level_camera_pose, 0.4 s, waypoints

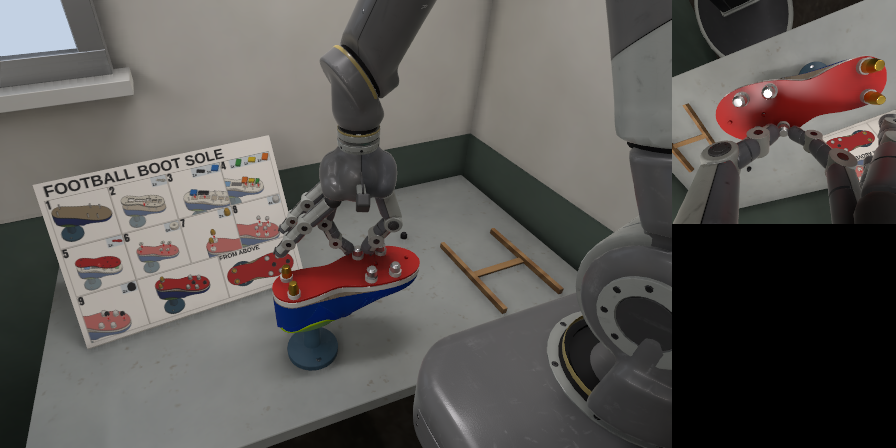R 27 463 581, 0 100 0, -100 0 2, 11, tips 0 -18 175, 30 121 160, 0 16 178, -30 121 160. Base. Camera 656, -1 59 81, 100 2 0
R507616395500600500400500502011t500500500i500500500m500500500r500500500 B500500500

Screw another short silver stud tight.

R507616395500600500401500510000t500508497i500487509m500486494r500487509
